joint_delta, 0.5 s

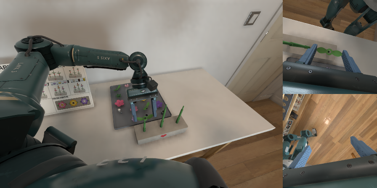R joints 121 1 82 108 59 87 70, 229 -542 1149, 0 0 -100, 0 -100 0, 110. L joints 93 51 -100 113 -61 77 -82, 338 134 991, -38 -33 -86, -66 75 0, 69. Torso joints 426. Base. Head 26 44. Camera 103 36 1358, 65 31 -70, 44 -90 0

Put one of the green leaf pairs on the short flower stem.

L489497492502482490502497 B500500500 E500500
